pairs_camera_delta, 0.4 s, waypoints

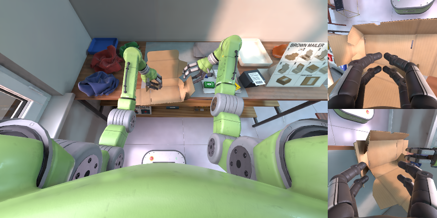R 162 -200 709, -60 40 69, -79 -20 -58, 73, tips 19 -45 147, 18 43 147, -18 45 147, -18 -43 147. L -38 -153 743, 43 39 81, -90 25 36, 3, tips 18 10 147, 18 -8 147, -18 -9 147, -18 8 147. Base. Head 0 64. Camera 728, 0 -44 -90

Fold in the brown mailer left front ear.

R: position x=-60 y=+4 z=+9 rotation rx=+0.8 ry=+9.3 rz=-4.9 grip=-28 thumb thumb_x=+0 thumb_y=+13 thumb_z=+0 index index_x=+0 index_y=-19 index_z=+0 middle middle_x=+0 middle_y=-19 middle_z=+0 ring ring_x=+0 ring_y=+19 ring_z=+0 | L: position x=-30 y=+27 z=-13 rotation rx=-10.0 ry=-3.2 rz=-12.6 grip=-3 thumb thumb_x=+0 thumb_y=-16 thumb_z=-7 index index_x=+0 index_y=+22 index_z=-11 middle middle_x=+0 middle_y=+22 middle_z=-11 ring ring_x=+0 ring_y=-23 ring_z=-12 | base forward=+0 left=+0 turn_left=+0.0
